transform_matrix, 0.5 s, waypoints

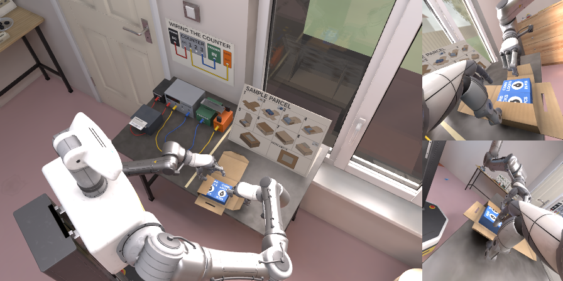R 512 -50 28, -12 31 -94, -41 85 33, 25, tips 15 22 122, 17 78 123, 7 47 80, -11 43 71. L 494 82 66, 17 -37 -91, -79 50 -35, 47, tips 12 -8 130, 16 -94 134, 6 -47 80, -11 -44 71. Base. Camera 51 -558 1463, 33 47 -82, 79 -62 -4
right matrix: -0.905 -0.410 -0.117 0.512 -0.425 0.851 0.309 -0.050 -0.027 0.329 -0.944 0.028; gripper: 0.025; thumb: 0.015 0.022 0.122; index: 0.017 0.078 0.123; middle: 0.007 0.047 0.080; ring: -0.011 0.043 0.071
left matrix: -0.583 -0.794 0.174 0.494 -0.785 0.496 -0.371 0.082 0.208 -0.352 -0.912 0.066; gripper: 0.047; thumb: 0.012 -0.008 0.130; index: 0.016 -0.094 0.134; middle: 0.006 -0.047 0.080; ring: -0.011 -0.044 0.071
base: 0.000 0.000 0.000

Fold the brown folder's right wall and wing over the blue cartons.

right matrix: -0.862 -0.507 -0.003 0.500 -0.480 0.815 0.326 -0.035 -0.163 0.282 -0.945 0.048; gripper: 0.023; thumb: 0.015 0.023 0.122; index: 0.017 0.079 0.123
left matrix: -0.585 -0.791 0.180 0.493 -0.783 0.491 -0.382 0.082 0.213 -0.365 -0.906 0.056; gripper: 0.056; thumb: 0.010 0.002 0.130; index: 0.017 -0.093 0.134
base: 0.000 0.000 -0.001
